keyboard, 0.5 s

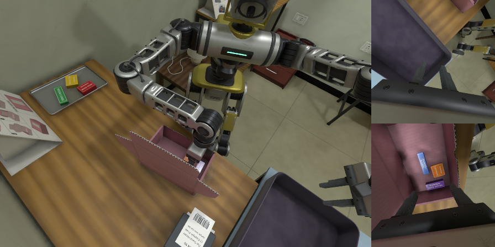R 105 604 282, 0 100 0, 50 0 86, 80. L 438 475 128, -20 97 13, 12 -11 99, 35. Base. Camera 1500, 9 82 57, 99 -11 0

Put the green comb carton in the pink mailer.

R> a118 r6 w63 e5
